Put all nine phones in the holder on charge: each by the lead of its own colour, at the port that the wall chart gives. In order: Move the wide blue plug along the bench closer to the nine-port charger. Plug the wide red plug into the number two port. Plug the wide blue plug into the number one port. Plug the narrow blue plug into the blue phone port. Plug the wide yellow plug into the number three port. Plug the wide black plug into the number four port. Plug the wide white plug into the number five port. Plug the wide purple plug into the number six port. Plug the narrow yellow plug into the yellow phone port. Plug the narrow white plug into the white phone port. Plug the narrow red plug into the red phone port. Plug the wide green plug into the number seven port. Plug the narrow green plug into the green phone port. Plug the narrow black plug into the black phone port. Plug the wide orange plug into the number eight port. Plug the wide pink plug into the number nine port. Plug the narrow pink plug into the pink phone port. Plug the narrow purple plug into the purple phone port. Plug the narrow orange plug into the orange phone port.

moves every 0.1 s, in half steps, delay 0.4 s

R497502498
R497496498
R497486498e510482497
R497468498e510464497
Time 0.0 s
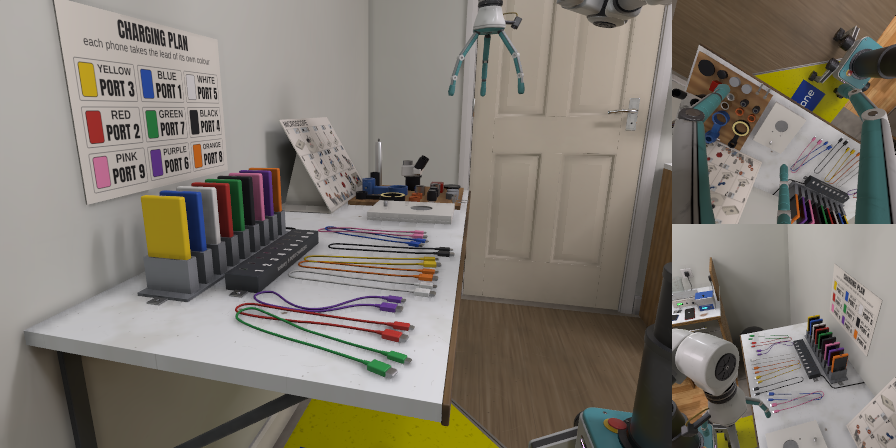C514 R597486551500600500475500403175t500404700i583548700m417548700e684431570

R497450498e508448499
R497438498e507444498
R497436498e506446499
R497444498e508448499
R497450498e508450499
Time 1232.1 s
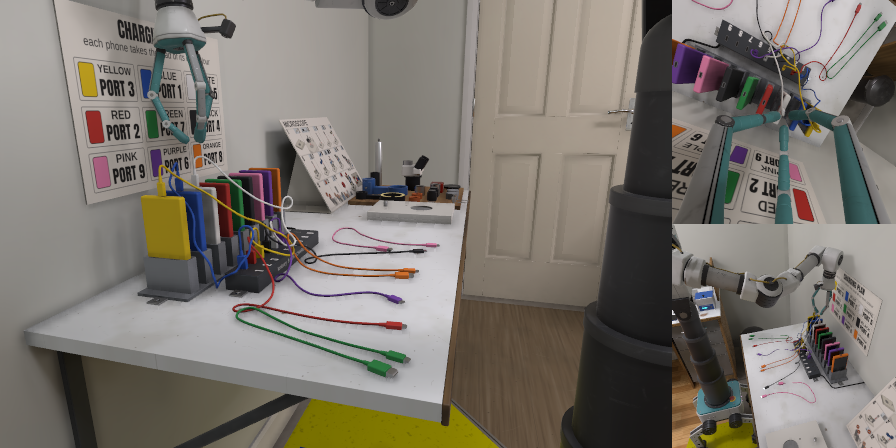C514 R439506438509599490464494407016t500487700i513507699m487507700e525443458

R615522429506536492500e536496552
R601536431507542490500e524492535
R588548436506546489500e516506515
R577552440507546490500
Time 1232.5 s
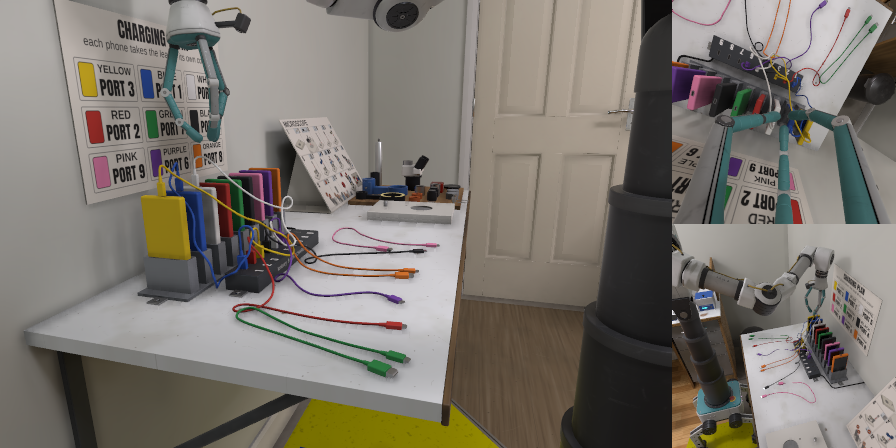C514 R451505430508599491456496410016t500487700i513507699m487507700e534448468

R571556445507546490500
R568556446506546492500
R568558446506546492500
R568558446508546493500
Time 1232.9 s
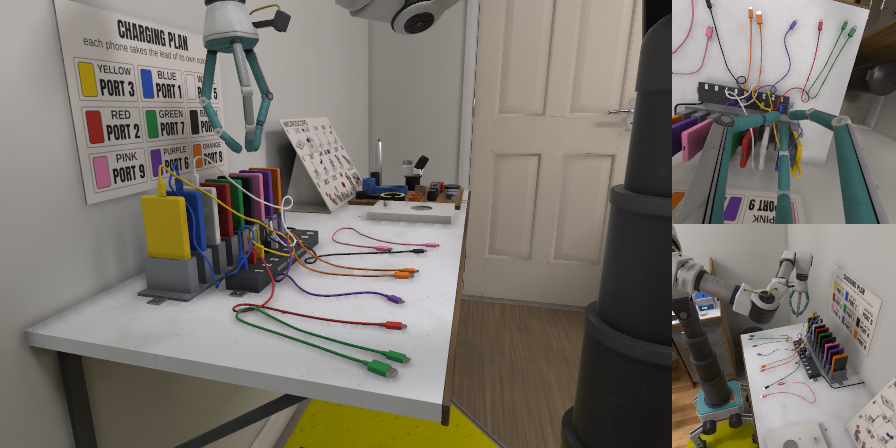C514 R468511418511599494435502424016t500487700i513507699m487507700e539449473

R570558447509544492500
R570558447509544492500
R573560449509546492500
R574562451508546493500
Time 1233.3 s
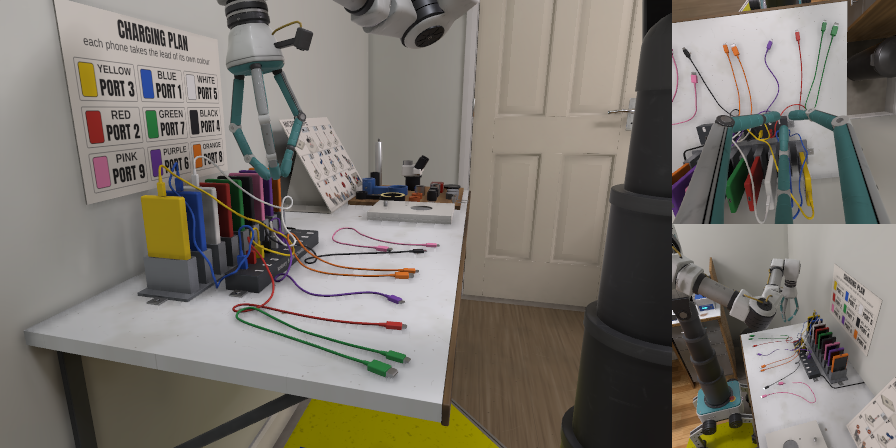C514 R480521408514599495417509445016t500487700i513507699m487507700e543457470

R575562453508546493500
R576564452508544493500
R578566453509544492500
R578570453509544492500
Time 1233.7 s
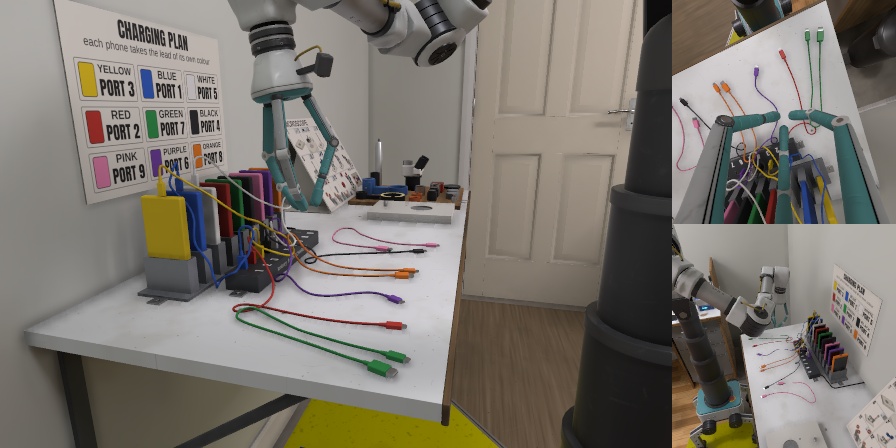C514 R492531399518598496406516470016t500487700i513507699m487507700e548466466

R574572458508542493500e536546472
R569574461506538495500
R558578469505530496500
R548578476504522498500
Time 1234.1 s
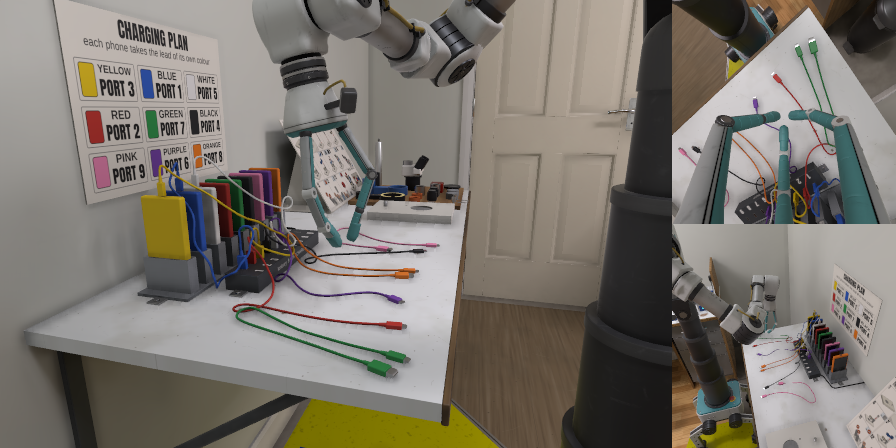C514 R507543390522597496402522500016t500487700i513507699m487507700e554476461

R531558486503514500500
hold
hold
hold
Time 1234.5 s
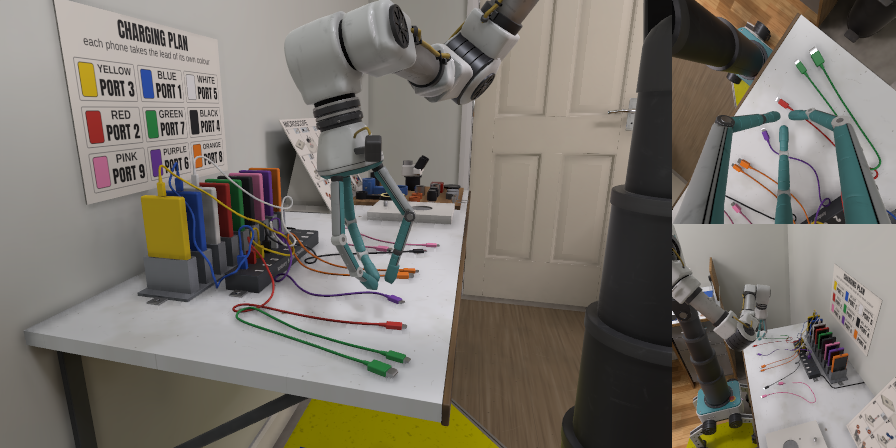C514 R516554384524597495405524519016t500487700i513507699m487507700e561483457

R503502502
hold
hold
R500502503
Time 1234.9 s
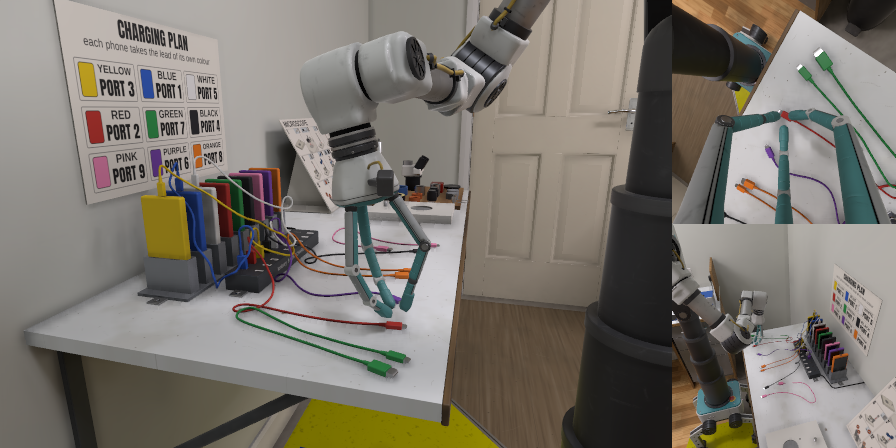C514 R519560383524597495406524523016t500487700i513507699m487507700e563484456

hold
hold
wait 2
R501516498500494500500
R501528498500488500500
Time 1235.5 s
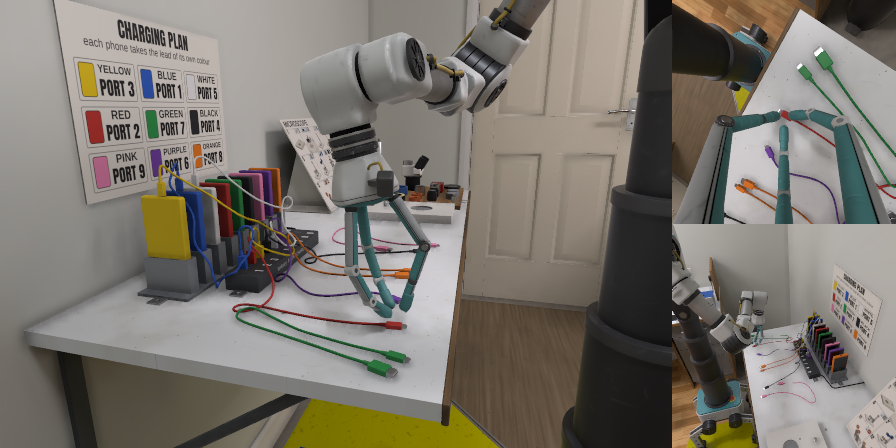C514 R519560383524597495406524523016t500487700i513507699m487507700e563484456

R501532498500488500500
R503526500500492500500
hold
R507510500
hold
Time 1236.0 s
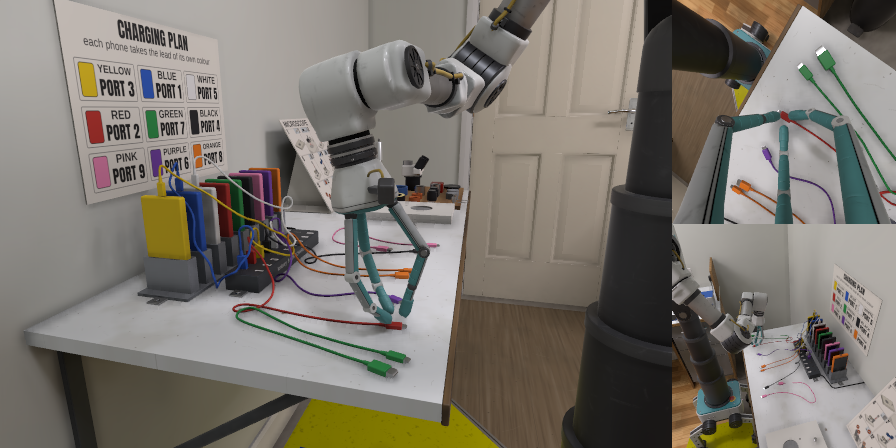C514 R518564383524597496405524518016t500487700i513507699m487507700e562484455

R507504500
Rt500500499i501501500m499501500
Ri502501500
R504504501i503502501m498501500
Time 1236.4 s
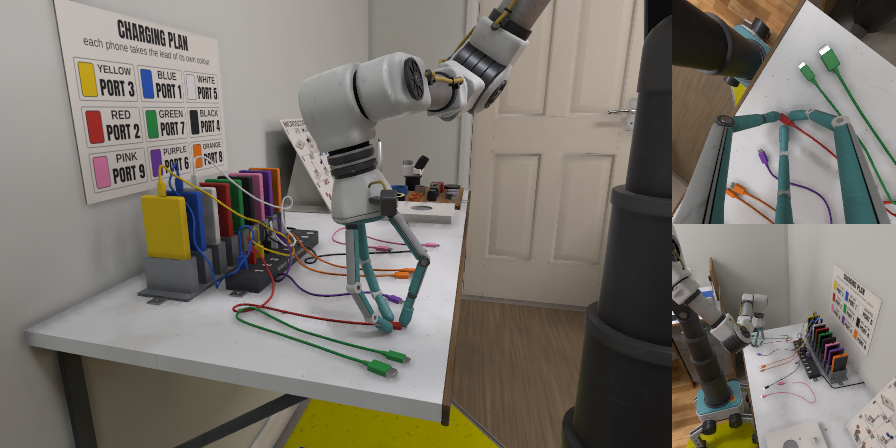C514 R519565382524597496405524517016t500487700i513507699m487507699e563485454

Rm498501501
Rt500500501i503501502m497501501
Ri498498502m503498502
Ri496496501m504496501
Ri496496501m505497501
Ri494496500m507497500
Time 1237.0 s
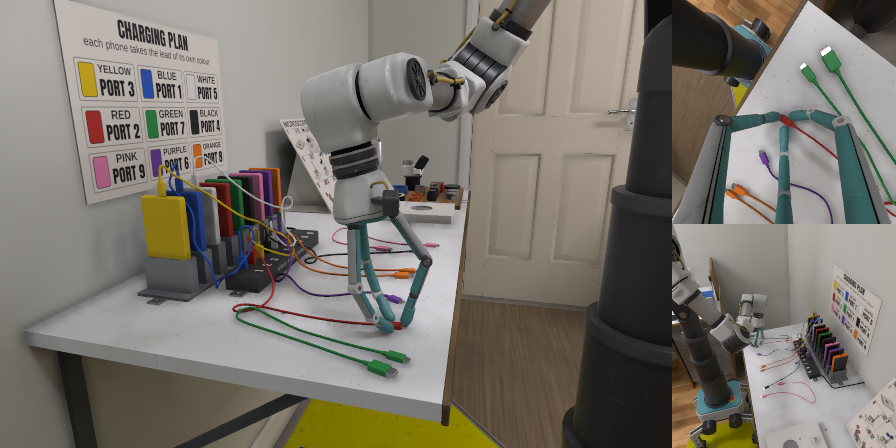C514 R519565382524597496405524517016t500487699i513508699m487508699e563485454

Ri493497499m508498499
Ri492499497m509499497
Ri494503497m507502497
Ri496506498m505505498
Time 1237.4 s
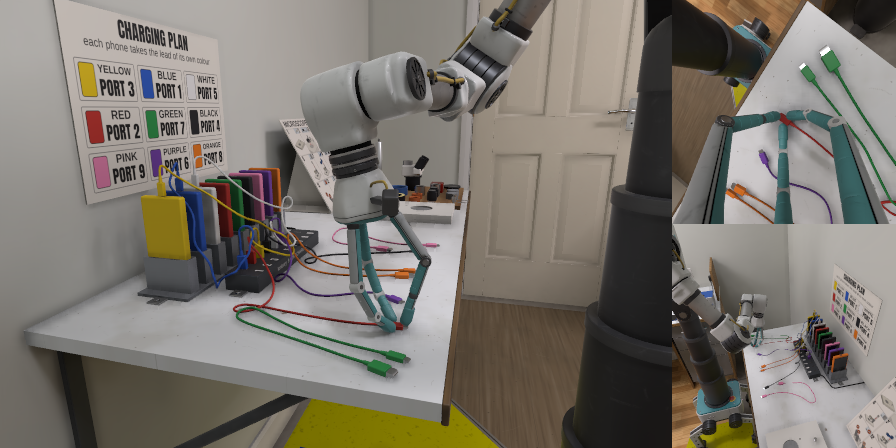C514 R519565382524597496404524517011t500487700i511504701m489504701e563485454

Ri495507498m505506498
Rt500500499i494507497m506506497
Ri493505498
Ri492501499m507501498
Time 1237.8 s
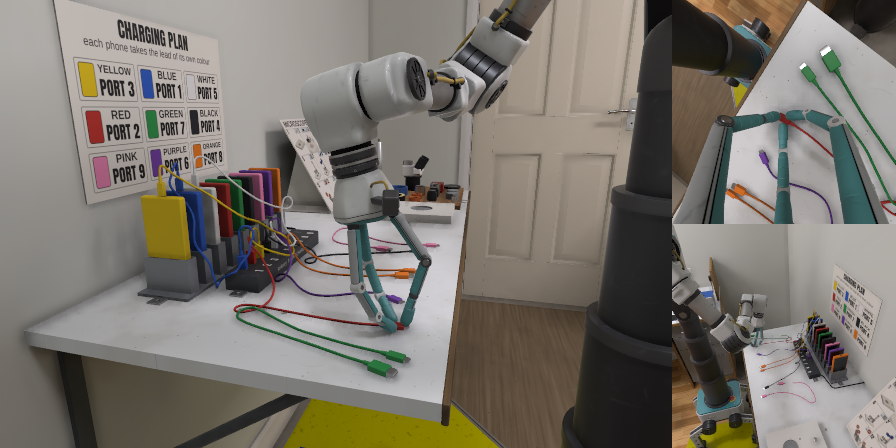C514 R519565382524597496405524517012t500487700i511506700m490506700e563485454

Ri493498500m508497499
hold
hold
R503500502
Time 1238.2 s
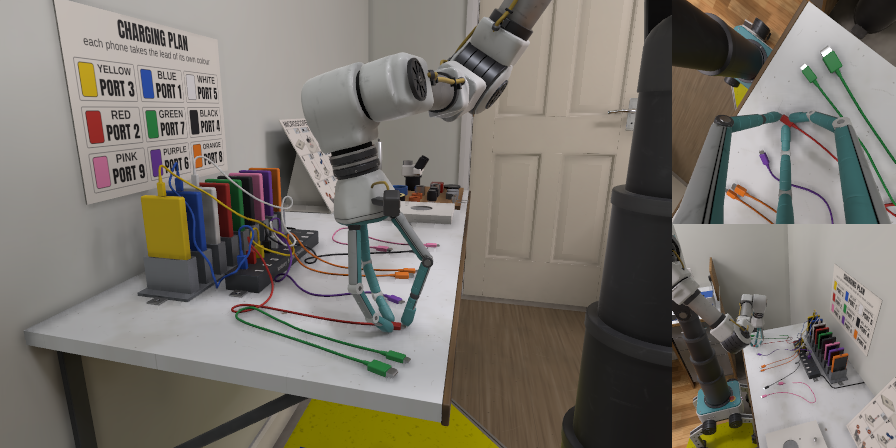C514 R519565382524597496405524517014t500487699i510509699m490510699e563485454

R503496502
R503490502
R500484503
R499480502t500500501i495498499m500496500
R497480500m498495500
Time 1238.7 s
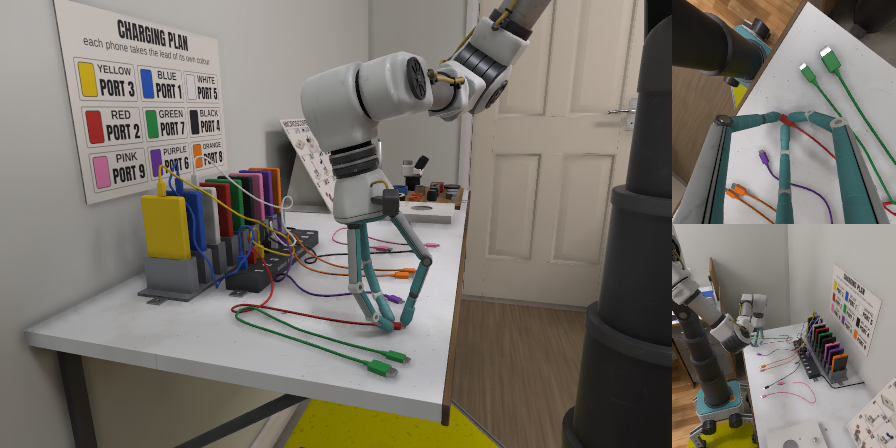C514 R519565382524597496405524517013t500487699i511509700m490508700e563485454

R499484502i498497500m497495501
R502492501m499498500
Ri500498500m501502500
Rm502503500
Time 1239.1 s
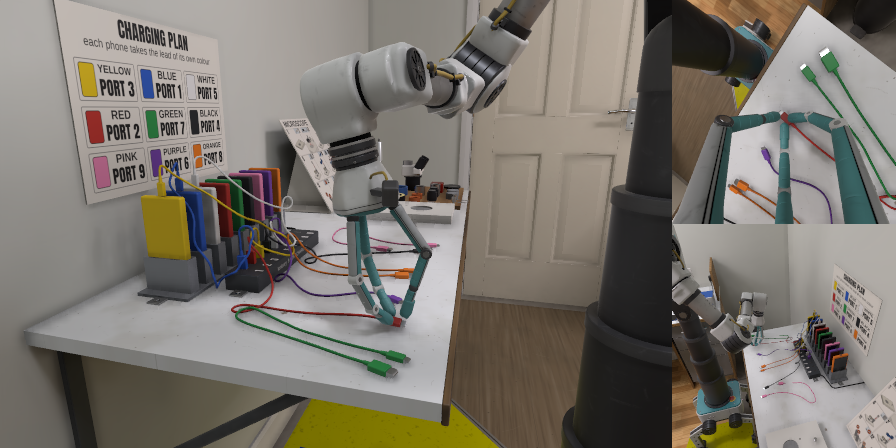C514 R519562382524597496405524517010t500487700i507507700m490504699e562484455

Rm501503500
Ri506502500m495505500
hold
Ri506503500
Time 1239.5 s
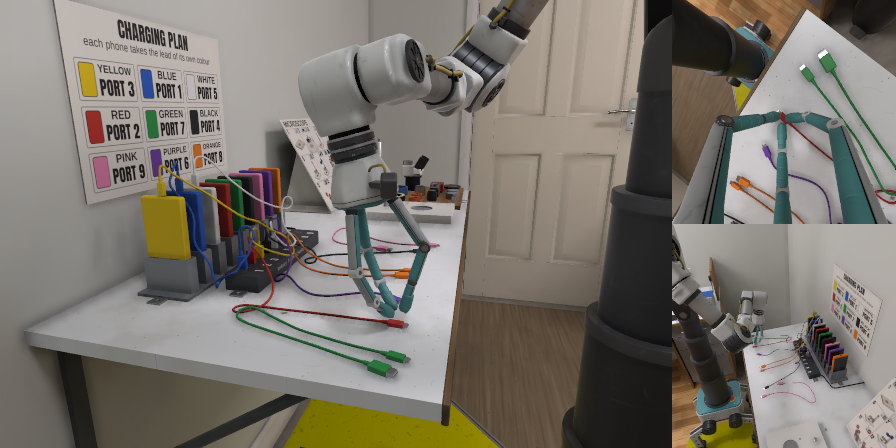C514 R519560383524597496405524517008t500487700i507505700m490504700e562484455

Ri504502500
hold
hold
hold
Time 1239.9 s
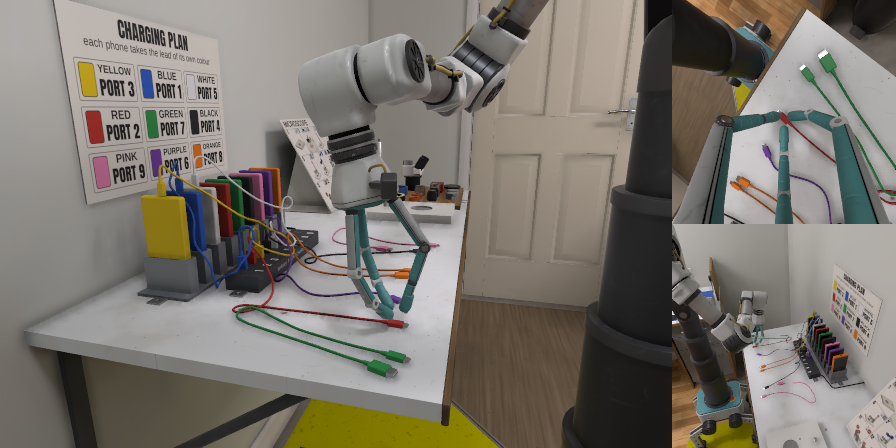C514 R519561382524597496405524517017t500487700i513507700m485508700e562484455

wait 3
R504508505501512506500
R506514509503524510500
R510520510502530511500
R508520509503528510500
R505518506502518507500
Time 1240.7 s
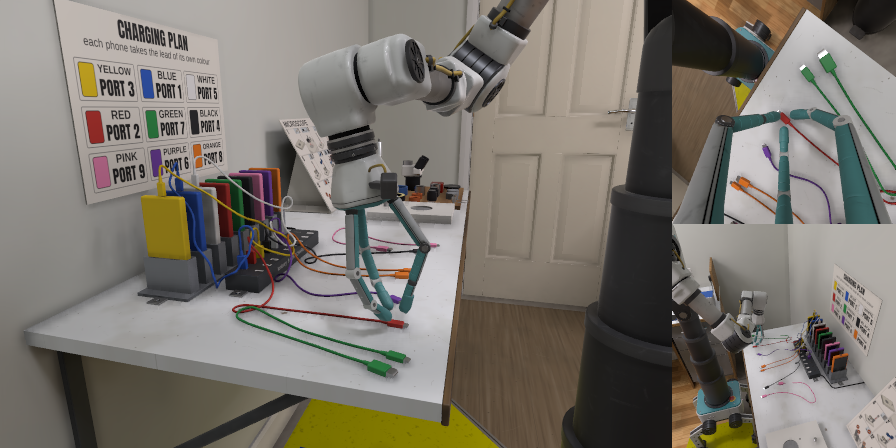C514 R519561382523597496405524519019t500487700i515508700m485509700e562484455

R502516504
R504512501e497498500
hold
R507502500
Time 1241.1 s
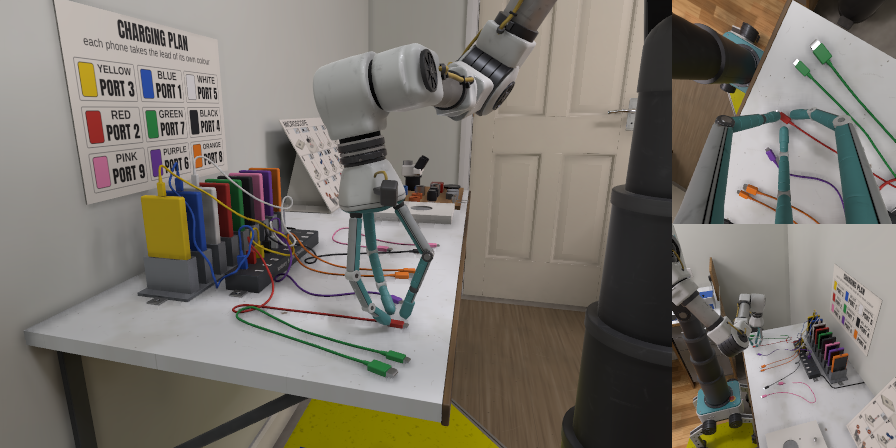C514 R519564384518598494407519533019t500487700i515508700m485509700e568486457

Rt500499500
R507502500t500498500
Rt500498500
hold
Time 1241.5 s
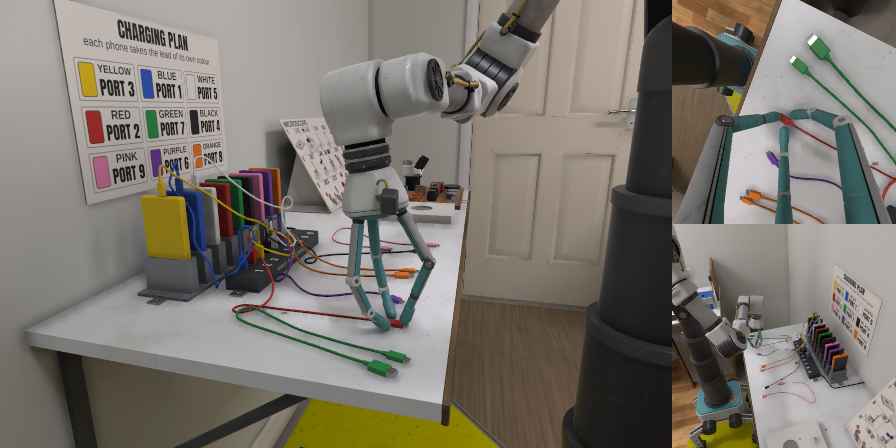C514 R519565384517598495408518535018t500488700i515508700m485509700e568486457

R502502501t500501500
hold
Ri490495500m509495500
Ri488494500
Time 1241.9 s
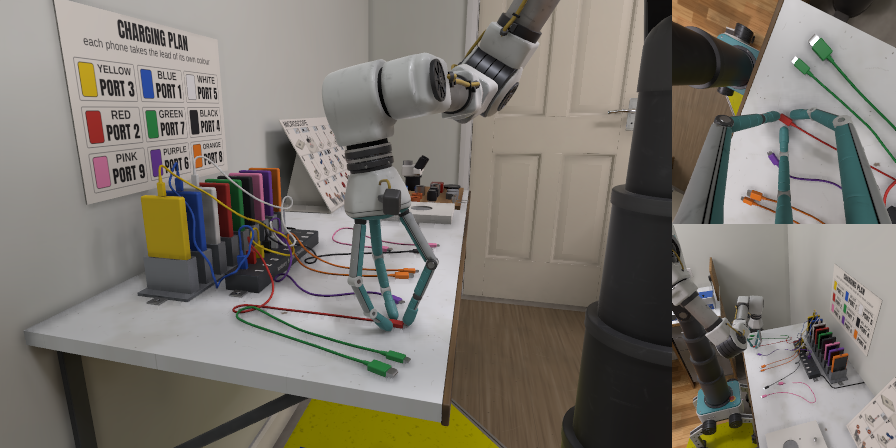C514 R520565384517598495408518535019t500486700i515508700m485509700e569486457

Ri488493500
Ri485493497m510495498
Ri481492494m516494496
Rt500501500i480494492m521494494
Ri482499493m526495491
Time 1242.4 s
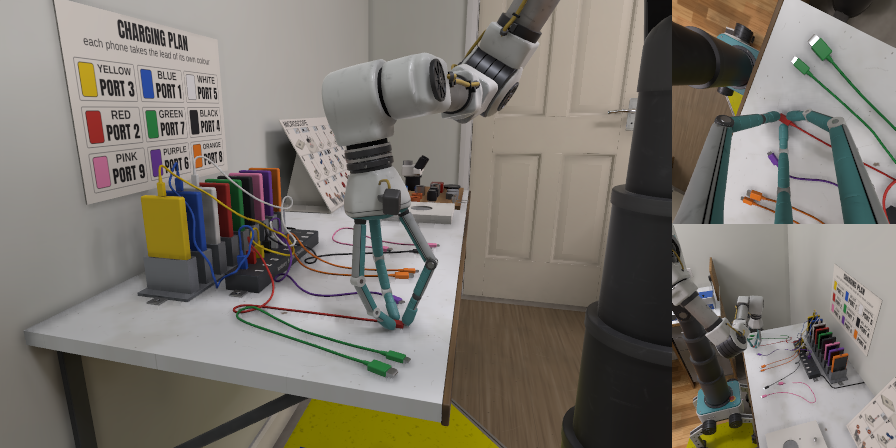C514 R520565384517598495408517535011t500486700i509504701m488505701e569486457

Ri484504493m527498490
Ri485508494m528501490
hold
hold
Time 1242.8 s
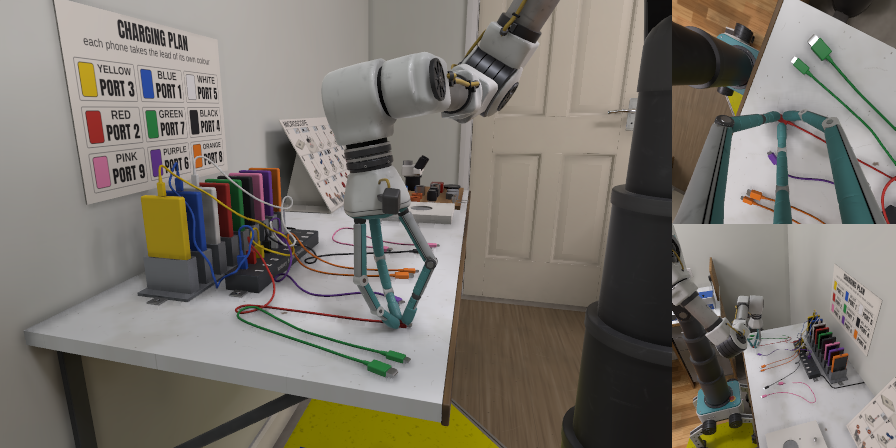C514 R520565384517598495408517535007t500487700i506499700m489502702e569486457

hold
R500502500
R500498500
R500492500
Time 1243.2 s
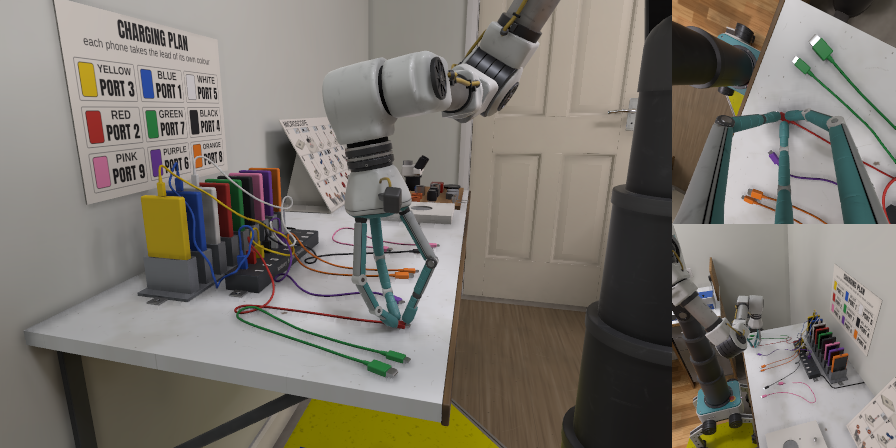C514 R520565384517598495408518535008t500487700i510503700m494504700e569486457

R499486502
R499480502
R498478503
R499484502
R500492503
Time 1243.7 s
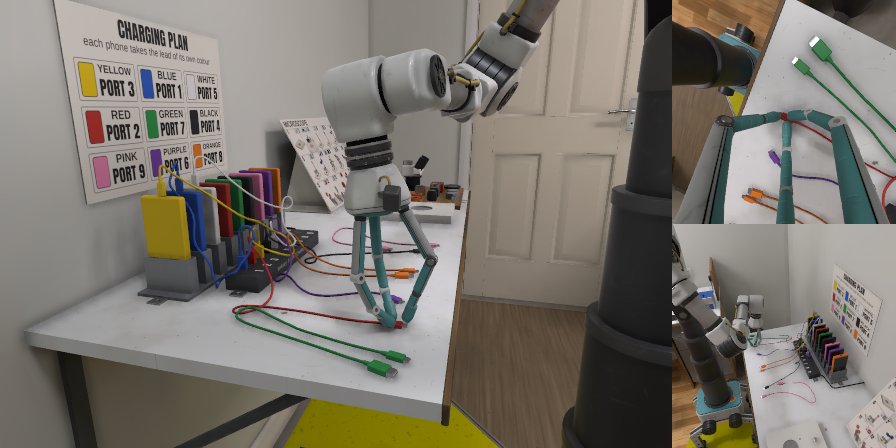C514 R520563384517598495408518535011t500487700i512506701m496509700e568486457

hold
hold
hold
Rt500509499i489496497m494483498
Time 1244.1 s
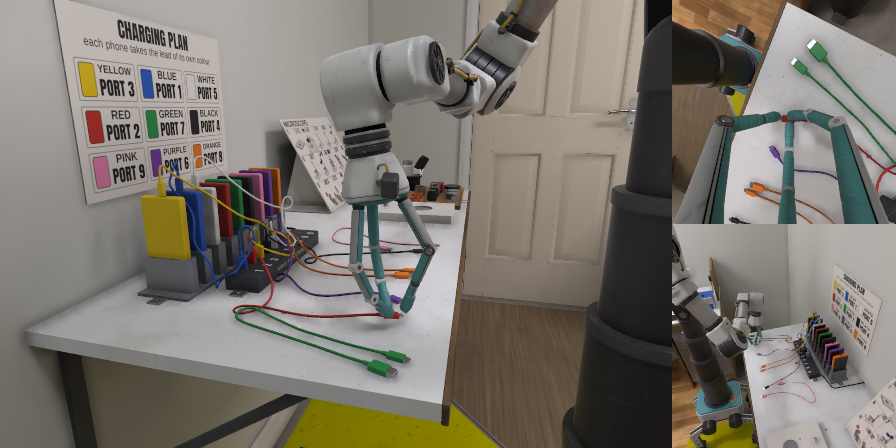C514 R519560384517598495408518535012t500487700i512505701m497512700e568485458

Ri483494496m495482497
Ri481495495m498481496
Ri487497497m505490496
Ri499499499m510500497
Ri508500501m507508500
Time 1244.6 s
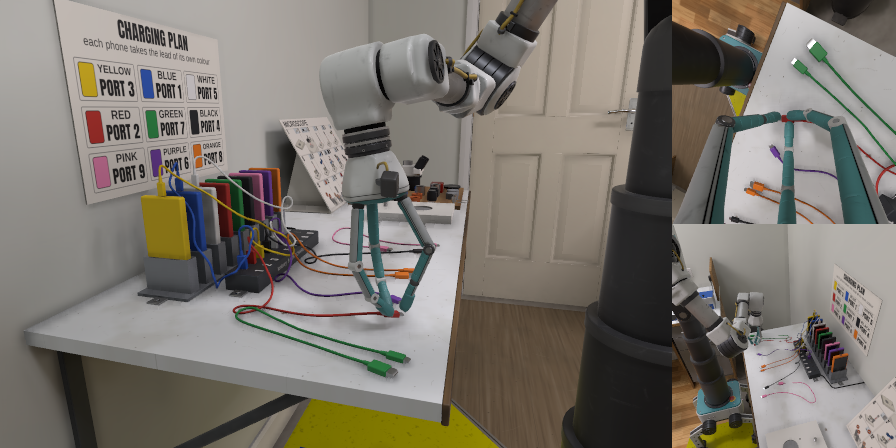C514 R519560384517598495408518535003t500493699i507502699m491503700e568485458

Ri509500501m505509501
Rm504508501
hold
Ri503498501m503503500
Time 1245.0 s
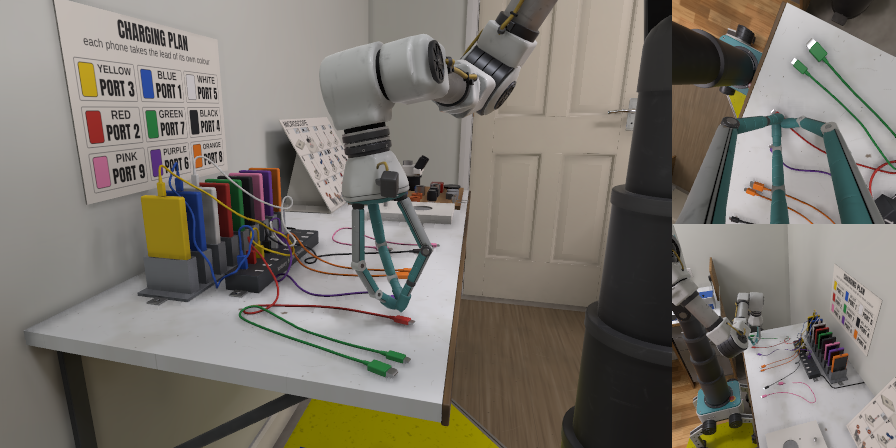C514 R519560384517598495408518535001t500494699i498504698m491494698e568485458

hold
hold
Rt500492501i510504500m492506500
hold
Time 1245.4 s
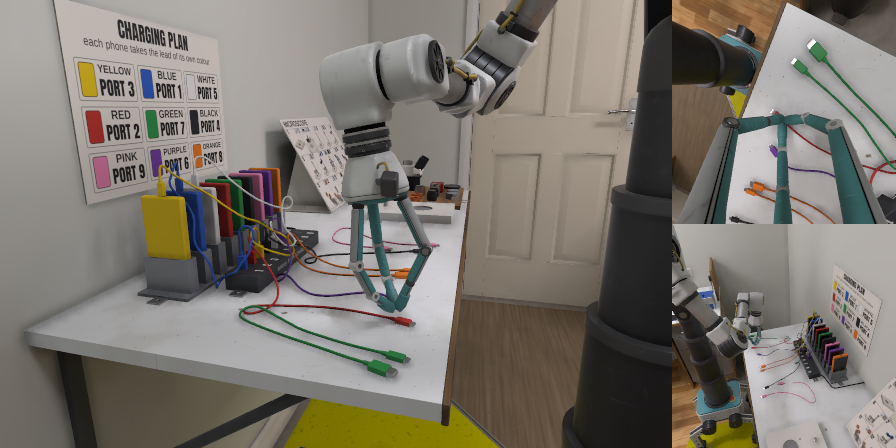C514 R519560384517598495408518535001t500495699i505505699m492503700e568485458

Rt500494500
hold
hold
hold
hold
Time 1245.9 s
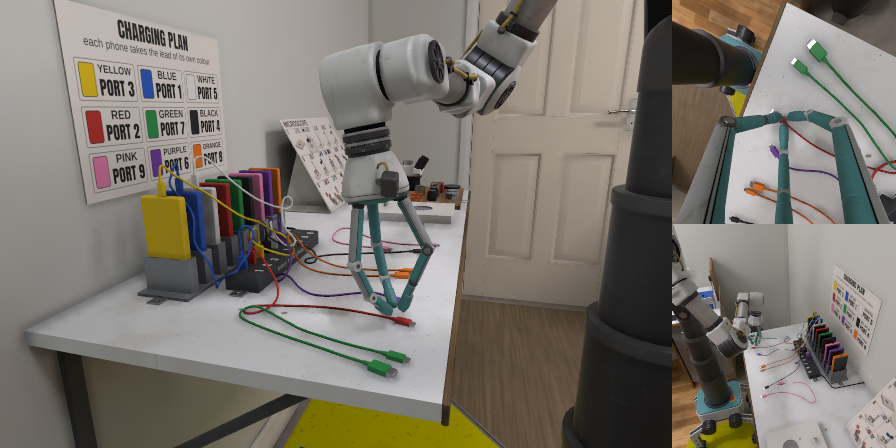C514 R519560384517598495408518535017t500488700i514508700m486508700e568485458

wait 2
R509510504499514502500
R516518509500528503500
R522524511500532503500
R520522510500528503500
R512520507500518503500
R506516505
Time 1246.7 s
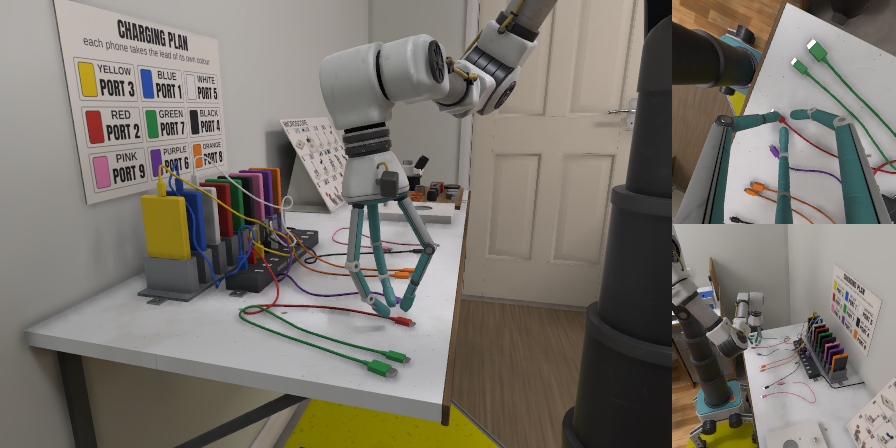C514 R520561384516598494409517538019t500487699i515509700m484509700e570486458

R504512501
R506508499
R507504498
Rt500498501
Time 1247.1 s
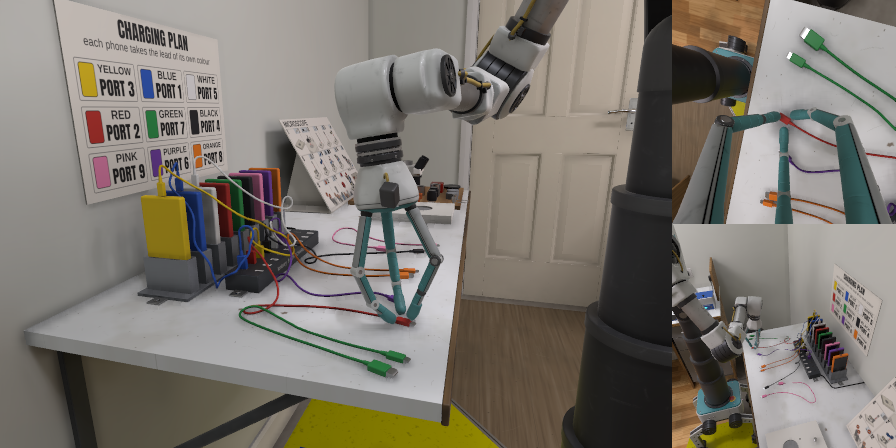C514 R522564385514599492416516552019t500487699i515509700m484509700e575488459

Rm500500499
Rt500497501
Rt500498501
hold
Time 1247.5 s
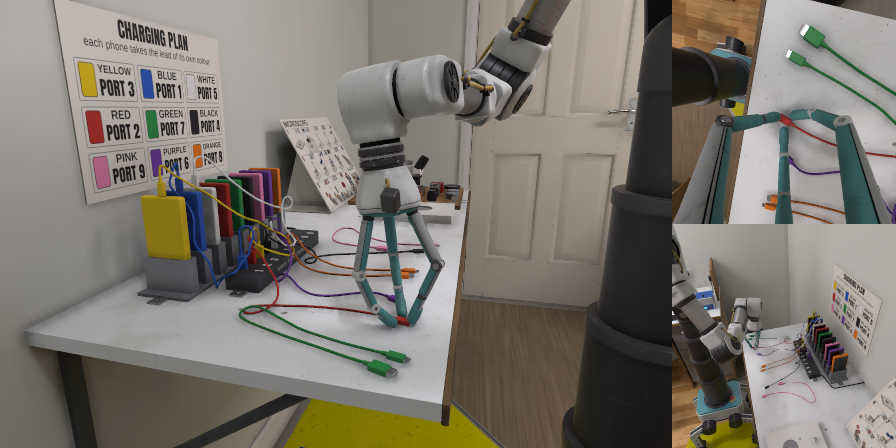C514 R523565385513599492416516552019t500487699i515509700m485509700e576488459

Rt500502500i501500500m500500501
Rt500502499
Rt500503498i502500500
Rt500503498i494496500m510494500
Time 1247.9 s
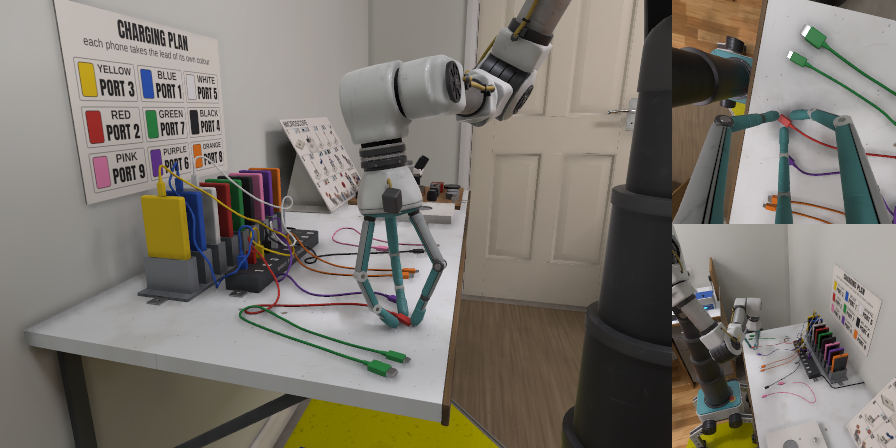C514 R523565385513599492416516552021t500485701i515509699m485509699e576488459

Rt500501499m512493500
Rt500499500m512493499
Rt500498502i495499500m512494498
Rt500498502i492499498m510496496
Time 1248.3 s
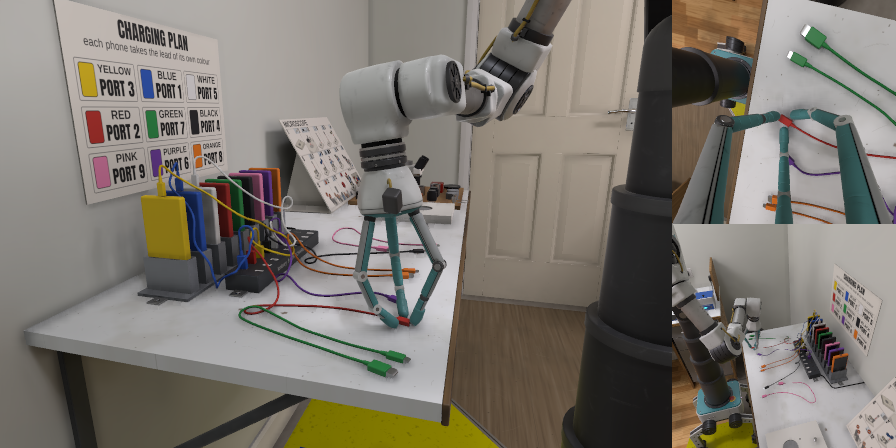C514 R523565385513599492416516552016t500488699i515508700m487508700e576488459

Rt500499502i488499497m508500495
Ri485500496m503505496
Rt500502500i482500495m500508497
Rt500503498i482498494m499510498
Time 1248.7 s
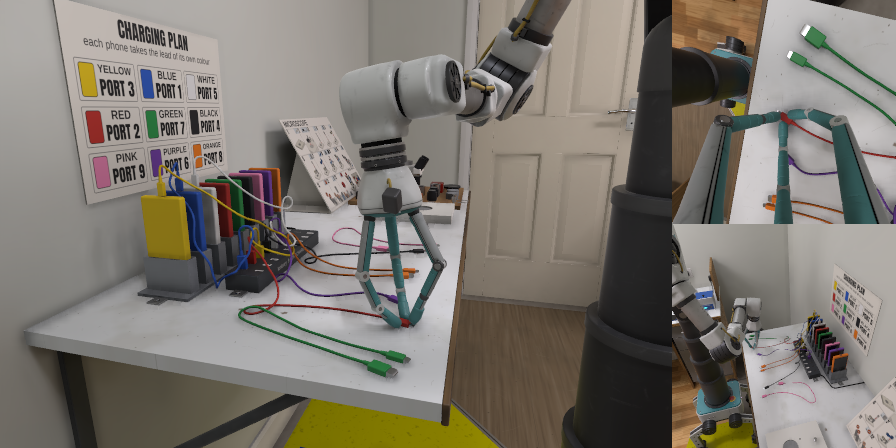C514 R523565385513599492416516552011t500486700i513505701m493502701e576488459

hold
hold
Rt500499500i506497501m505497503
Rt500498500i511496502m508494502
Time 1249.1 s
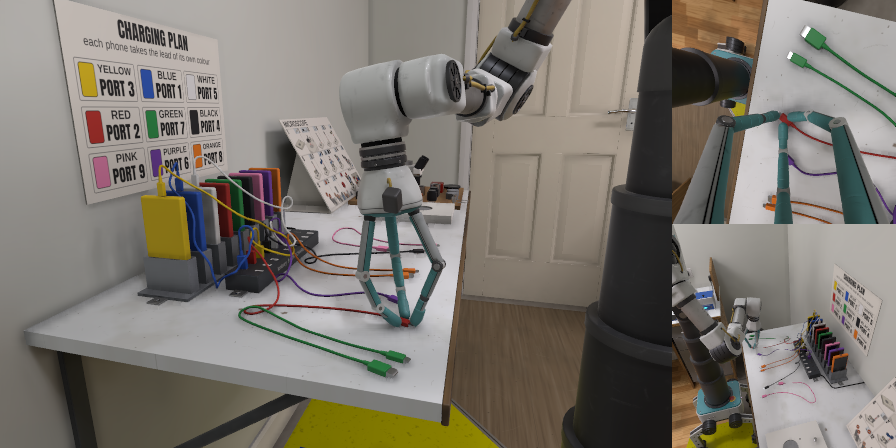C514 R523565385513599492416516552011t500487701i507508699m489505698e576488459

Rt500497501i514495503m508493502
R504506498i506499502m509494502
R504498498t500501500i496502500m504499501
R503486500i490505499m498503500
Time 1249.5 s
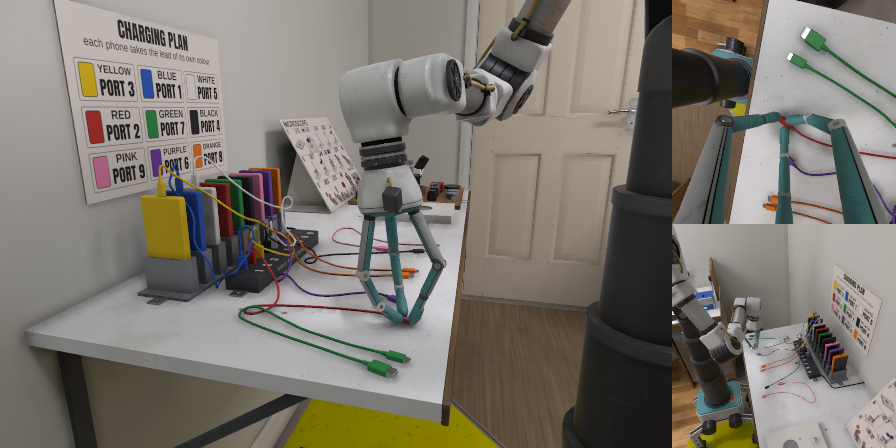C514 R523565385513599492416515553012t500486699i510504699m489506699e576488459

R502476501i484506496m494507497
R500476503i482505495m493509498
R502484501i488501496m493509497
Ri497496498m500504497
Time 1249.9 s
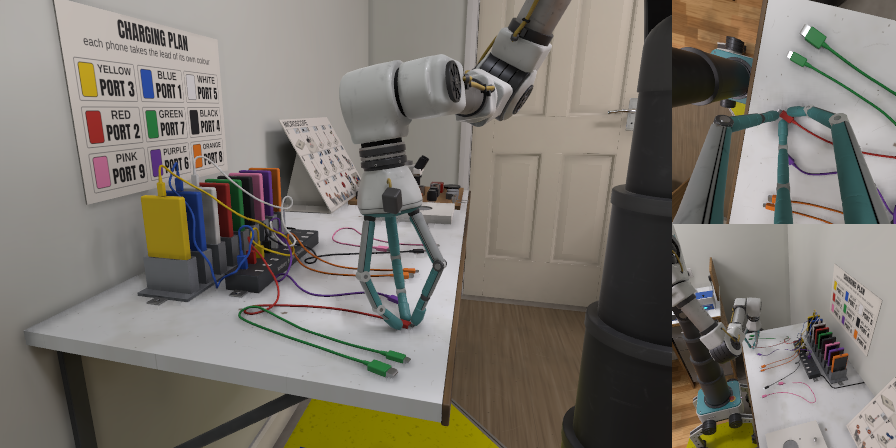C514 R523565385513599492416516552011t500486700i516504701m494502701e576488459

Ri507491501m508497498
Ri517489503m513491500
Ri522492504m510492500
Ri506501502
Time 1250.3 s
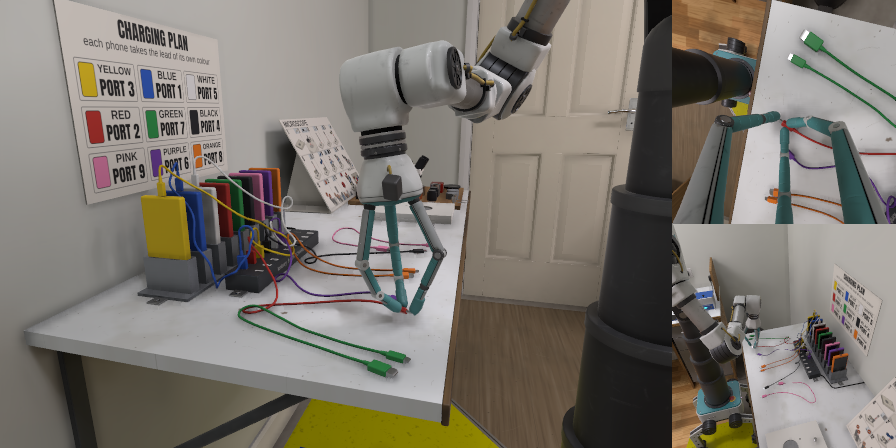C514 R523561385513599492416516553017t500487700i499510697m483513699e575488459

Ri495507500
Ri491507499
Rt500496500i500507499m498501500
Rm491504502
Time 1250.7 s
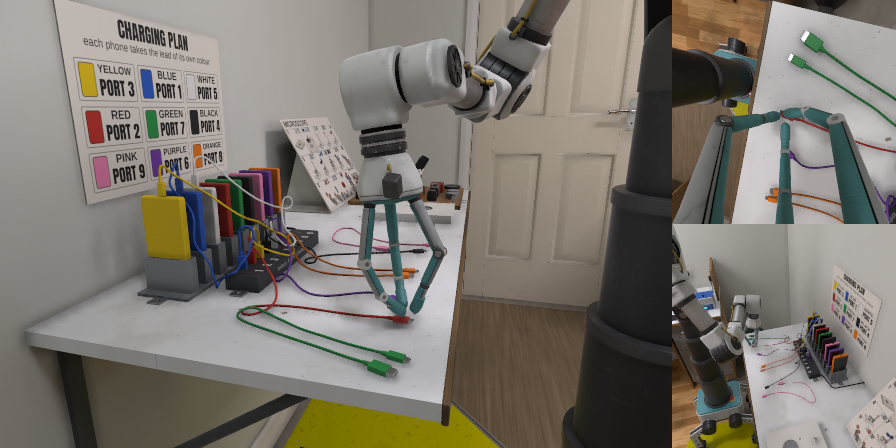C514 R523561385513599492416516552014t500487700i520497700m495505698e575488459

Rm490504502
hold
hold
hold
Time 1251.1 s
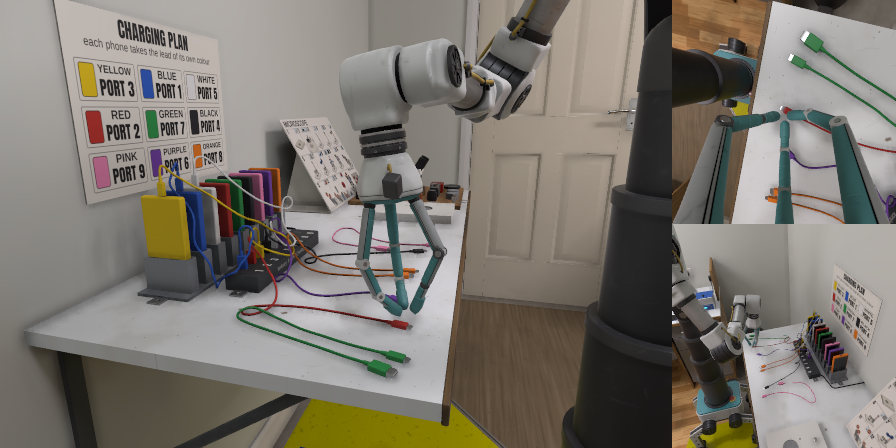C514 R523561385513599492416516552013t500484700i513507700m494505698e575488459

hold
hold
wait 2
R502500501502516501500
R502498501504530501500e506506492
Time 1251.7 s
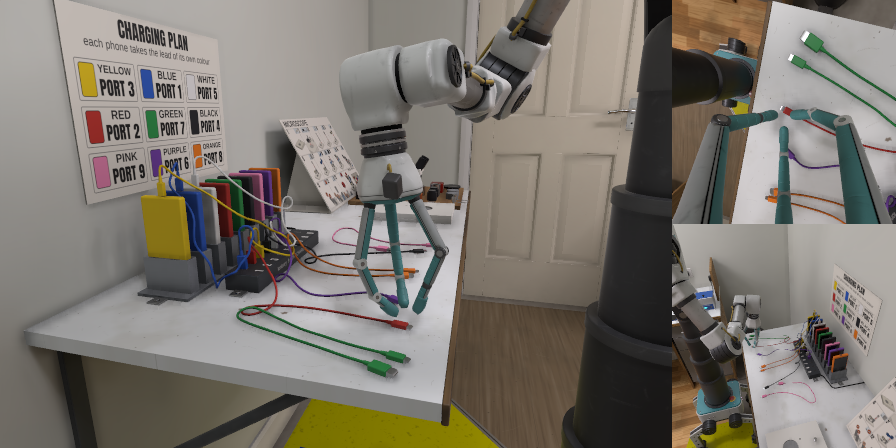C514 R523561385513599492416516552021t500483700i515509699m486508699e575488459

R503498500504542501500
R500496500504546501500
R501498498504546501500
R500498500506546502500
R501498498506546502500
R501498498506546502500
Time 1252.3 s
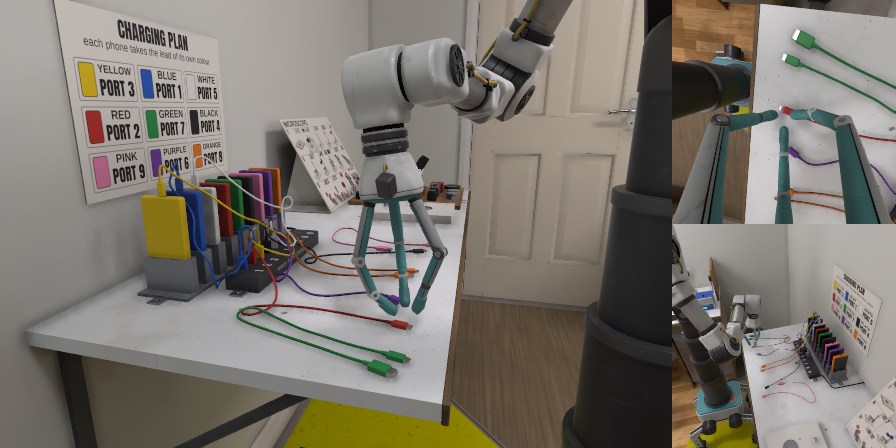C514 R523561385512599492426514566021t500483700i515509699m486508699e578489458

R501498498506546502500e517512480
R501498498505544504500
R500498500505544504500
R500500500504546501500
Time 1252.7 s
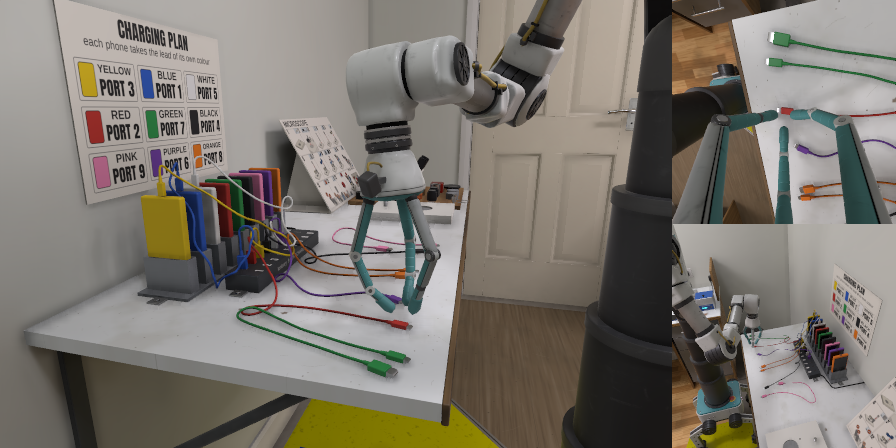C514 R522560384509599492448512584021t500483700i515509699m486508699e582492455

R501498498504546501500
R501498498506546502500
R501498498506544502500
R500498500506546502500e512514471
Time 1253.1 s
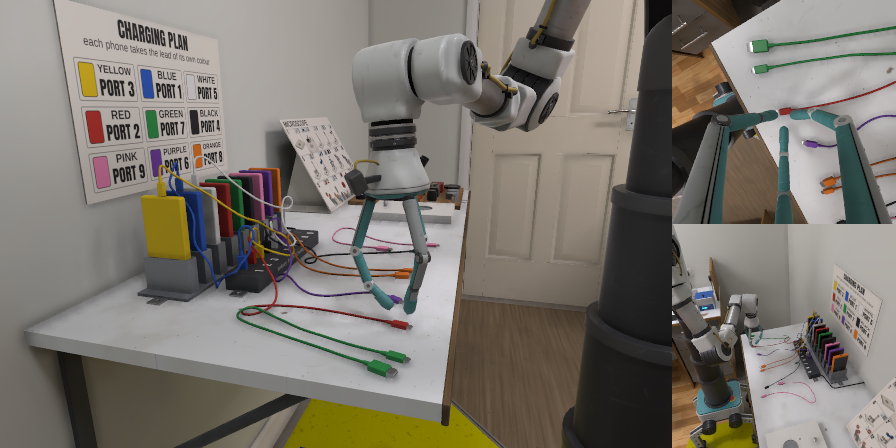C514 R522559384506600493475508597021t500483700i515509699m486508699e586494451

R501498498506546502500
R501498498506546502500
R501498498506546502500
R501498498506546502500
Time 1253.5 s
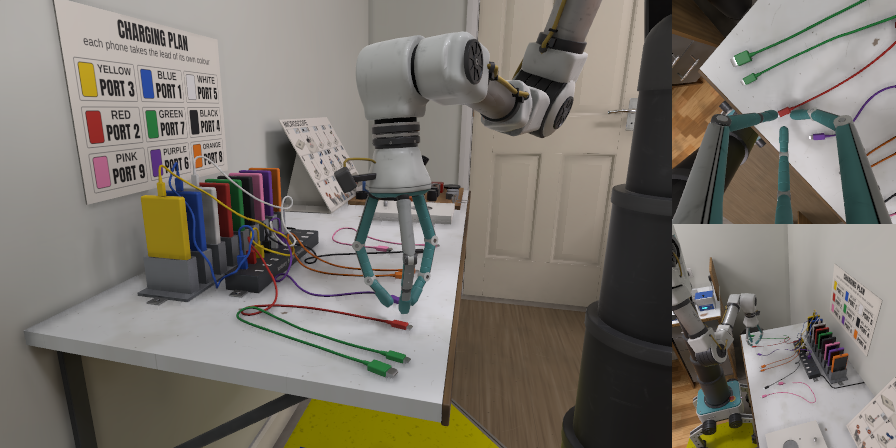C514 R521559384504600495499505600021t500483700i515509699m486508699e590497446

R500498500506544502500
R501500498504542501500
R503500500504530501500
R503502500502516501500e506504475
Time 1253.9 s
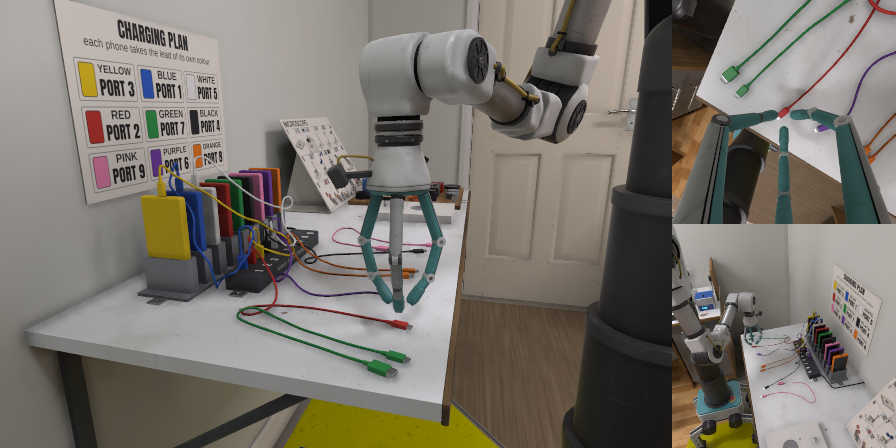C514 R521558384501600498530502595021t500483700i515509699m486508699e593499440

hold
R502502501
hold
hold
